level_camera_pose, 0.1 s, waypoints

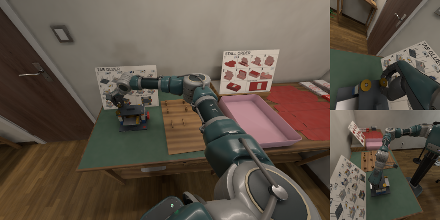R -285 487 491, -2 100 1, -87 -2 49, 17, tips 12 31 124, 24 63 125, 7 63 125, -10 43 56, -22 42 51. Base. Head -30 47. Camera 621, 0 73 68, 100 0 0
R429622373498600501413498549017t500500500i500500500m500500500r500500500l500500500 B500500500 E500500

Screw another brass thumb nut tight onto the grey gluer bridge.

R429621373498600501423498564002t512532486i497485494m499483491l501499501 E503499
